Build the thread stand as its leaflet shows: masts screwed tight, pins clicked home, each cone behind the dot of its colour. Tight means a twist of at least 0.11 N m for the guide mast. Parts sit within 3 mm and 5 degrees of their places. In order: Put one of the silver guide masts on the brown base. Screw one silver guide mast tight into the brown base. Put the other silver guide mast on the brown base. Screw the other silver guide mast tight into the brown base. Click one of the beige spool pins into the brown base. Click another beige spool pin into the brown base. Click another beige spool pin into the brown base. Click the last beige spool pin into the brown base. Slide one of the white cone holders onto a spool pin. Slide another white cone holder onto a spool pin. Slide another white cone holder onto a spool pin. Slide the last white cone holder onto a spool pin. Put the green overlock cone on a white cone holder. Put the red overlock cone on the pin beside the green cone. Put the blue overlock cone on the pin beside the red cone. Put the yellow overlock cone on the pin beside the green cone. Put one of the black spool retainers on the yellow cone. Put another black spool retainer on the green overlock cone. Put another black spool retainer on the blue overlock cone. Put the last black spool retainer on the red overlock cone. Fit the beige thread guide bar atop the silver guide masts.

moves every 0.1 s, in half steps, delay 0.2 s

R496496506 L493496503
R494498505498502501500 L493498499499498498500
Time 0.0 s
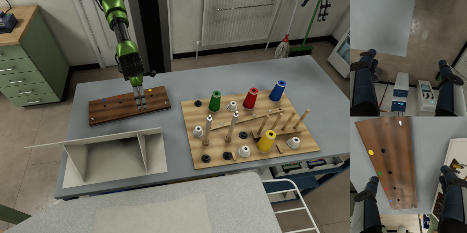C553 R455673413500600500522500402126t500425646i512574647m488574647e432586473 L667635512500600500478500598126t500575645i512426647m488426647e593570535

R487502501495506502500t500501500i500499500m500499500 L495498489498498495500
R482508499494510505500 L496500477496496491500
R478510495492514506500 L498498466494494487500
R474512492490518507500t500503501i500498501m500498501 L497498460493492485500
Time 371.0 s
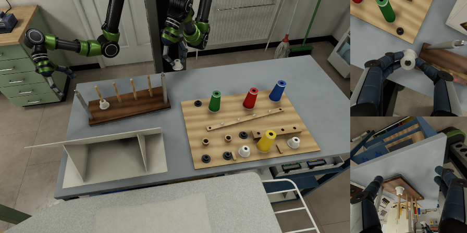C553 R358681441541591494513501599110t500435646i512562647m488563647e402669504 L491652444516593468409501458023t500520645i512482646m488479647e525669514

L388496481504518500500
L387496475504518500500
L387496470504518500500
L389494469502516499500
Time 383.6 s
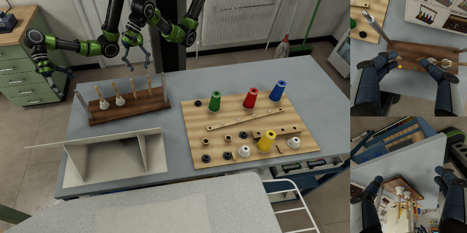C553 R358681441541591494513501599110t500435646i512562647m488563647e402669504 L460652437514586452404499471045t500532646i512469647m488469646e511665514

L629498536512492501500
L628496530512490501500
L628496521510490502500
L623496501507488501500
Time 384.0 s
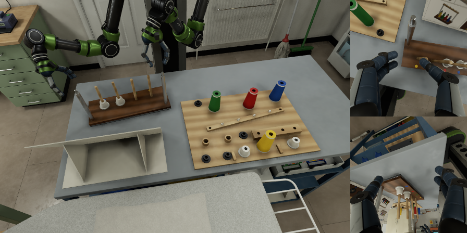C553 R358681441541591494513501599110t500435646i512562647m488563647e402669504 L483651444514590458406499466045t500532646i512469647m488469646e521670516

L621496480504486500500t500501500i500499500m500499500
L618496459502482499500
L616498447502482499500
L616500441500482500500
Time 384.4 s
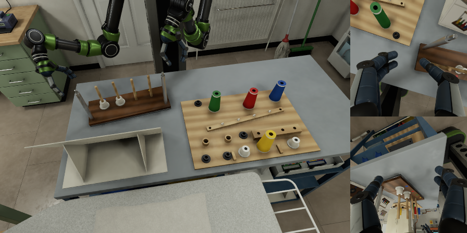C553 R358681441541591494513501599110t500435646i512562647m488563647e402669504 L503651440517591462409500459047t500532646i512469647m488469646e529671515

L615500439500482500500m500499500
L612502438499482498500
L608502433499482498500
L593510420498482496500
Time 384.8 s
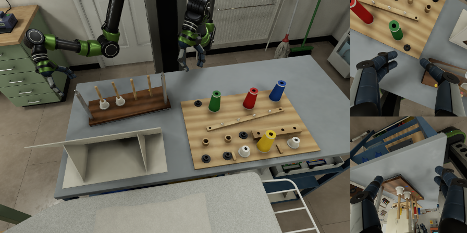C553 R358681441541591494513501599110t500435646i512562647m488563647e402669504 L522651430521591464413500450047t500533646i512469647m488468646e536670510

L578514407497484497500t500501500i500499500
L565522396497486497500
L560524391495488498500
L557528388495488498500
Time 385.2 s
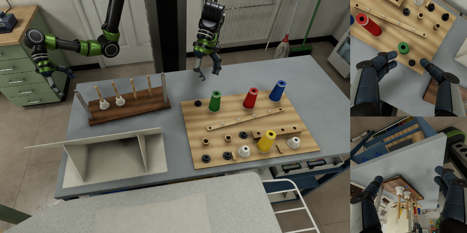C553 R358681441541591494513501599110t500435646i512562647m488563647e402669504 L534653416525591465418501443048t500533646i512468647m488468646e540667503

L555528389494488496500
L552530388494488496500
L552530388494488496500m500499500
L551532386494488496500
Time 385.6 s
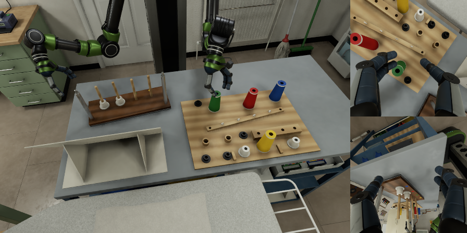C553 R358681441541591494513501599110t500435646i512562647m488563647e402669504 L545659395529589466423501436048t500533646i512468647m488468646e543662496

L551532386494488496500
L551530386494488496500
L550528387495488498500
L548532394495488498500
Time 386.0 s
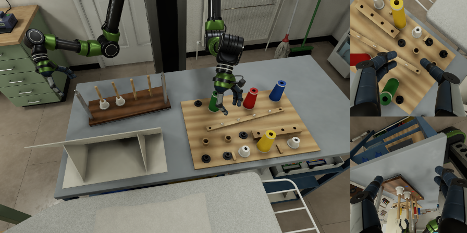C553 R358681441541591494513501599110t500435646i512562647m488563647e402669504 L554665376533588466428501431049t500533646i512468647m488467646e546654486

L546540404495490498500
L543554421495492498500
L540566438497492497500
L533574456497494499500
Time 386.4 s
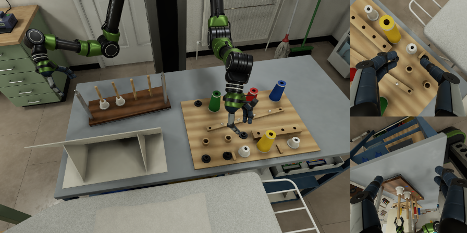C553 R358681441541591494513501599110t500435646i512562647m488563647e402669504 L561671361536587467432501427049t500533646i512468647m488467646e549644477

L524576471
L516572482498498501500
L508568490
L504558494
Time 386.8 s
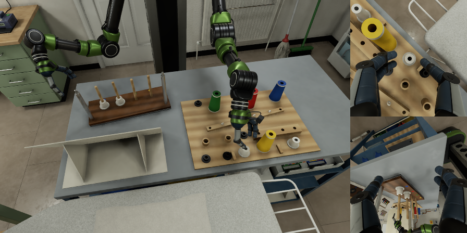C553 R358681441541591494513501599110t500435646i512562647m488563647e402669504 L566683355537587468434501425049t500533646i512468647m488467646e550639473

L502550499
L501538502
L501530502
L501518502
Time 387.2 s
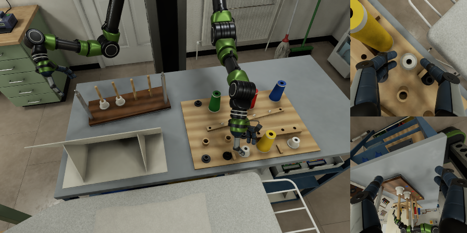C553 R358681441541591494513501599110t500435646i512562647m488563647e402669504 L566692354537587468434501425049t500533646i512468647m488467646e551637472

L501512502
L499506503
hold
hold
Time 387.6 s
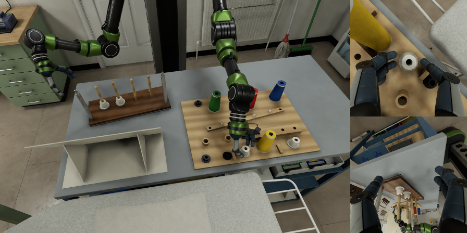C553 R358681441541591494513501599110t500435646i512562647m488563647e402669504 L566695354537587468434501425049t500533646i512468647m488467646e551636471

L502498504
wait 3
L500496504t500496500i500504500m500504500
L498496505t500495500i500505500m500505500
Lt500495500i500505500
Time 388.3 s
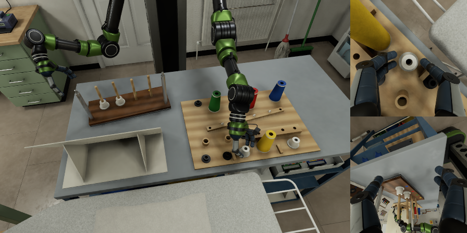C553 R358681441541591494513501599110t500435646i512562647m488563647e402669504 L566695354537587468434500425046t500532646i512469647m488469646e551636471

Lt500495500i500505500m500505500
L500498504t500495500i500505500m500505500
Lt500495500i500505500m500505500
Lt500495500i500505500m500505500
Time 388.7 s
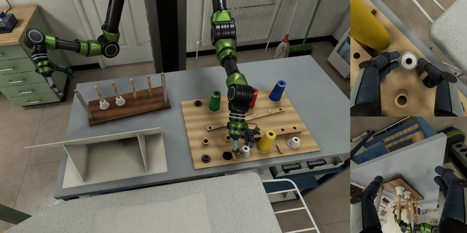C553 R358681441541591494513501599110t500435646i512562647m488563647e402669504 L566695354537587468434500425035t500526646i512475647m488474646e550637471

Lt500495500i500505500m500504500
Lt500495500i500505500m500504500
Lt500500499i500505500m500501500
Lt500497499i500502500m500502500
Lt500493498i500504499m500504499
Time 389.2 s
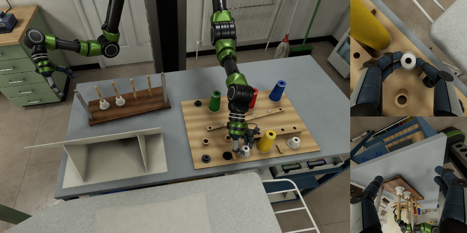C553 R358681441541591494513501599110t500435646i512562647m488563647e402669504 L566695354537587468434500425026t500522646i512479647m488478647e550637471

Li500504498m500505498
Lt500492498i500505498
Lm500505499
hold
